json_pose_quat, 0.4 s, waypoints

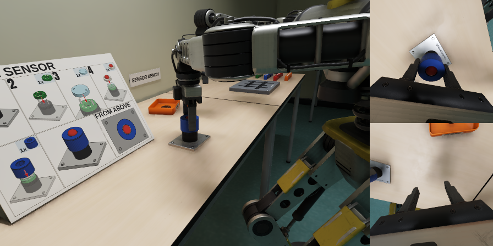R 322 -347 152, 0 0 -100, -6 -100 0, 64. L 396 -120 63, 0 0 -100, -18 98 0, 55. Base. Camera 429 561 320, -3 -93 -35, -100 4 -3
{"right": {"position": [0.322, -0.347, 0.152], "rotation": [0.000, -0.999, 0.032, -0.001], "gripper": 0.064}, "left": {"position": [0.396, -0.120, 0.063], "rotation": [0.000, 0.089, -0.996, 0.000], "gripper": 0.055}, "base": [0.000, 0.000, 0.000]}

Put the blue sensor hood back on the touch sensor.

{"right": {"rotation": [-0.001, -0.999, 0.032, 0.000]}, "left": {"position": [0.396, -0.118, 0.061], "rotation": [0.000, -0.327, -0.945, 0.000], "gripper": 0.049}}
